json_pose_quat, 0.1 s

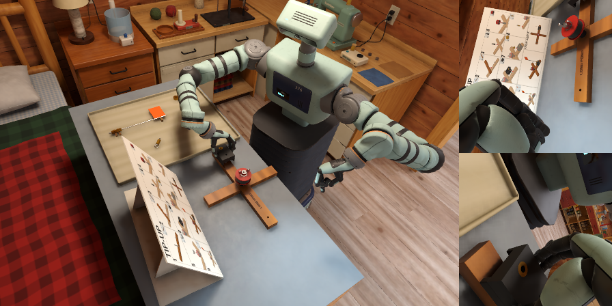R 480 -25 60, 7 35 -93, -96 26 3, 49, tips 13 8 104, 20 70 105, 6 70 105. L 469 366 205, 26 22 -94, -64 77 0, 0, tips 18 -37 67, 15 -40 105, 5 -36 63. Base. Camera 1070 494 913, -52 -43 -74, -69 72 7
{"right": {"position": [0.480, -0.025, 0.060], "rotation": [0.137, -0.595, 0.782, 0.122], "gripper": 0.049, "thumb": [0.013, 0.008, 0.104], "index": [0.020, 0.070, 0.105], "middle": [0.006, 0.070, 0.105]}, "left": {"position": [0.469, 0.366, 0.205], "rotation": [0.163, -0.337, 0.925, 0.060], "gripper": 0.000, "thumb": [0.018, -0.037, 0.067], "index": [0.015, -0.040, 0.105], "middle": [0.005, -0.036, 0.063]}, "base": [0.000, 0.000, 0.000]}

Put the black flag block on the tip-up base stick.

{"right": {"position": [0.480, -0.025, 0.046], "gripper": 0.034, "thumb": [0.014, 0.027, 0.101], "index": [0.019, 0.061, 0.104], "middle": [0.005, 0.059, 0.103]}, "left": {"rotation": [0.164, -0.337, 0.925, 0.061]}}
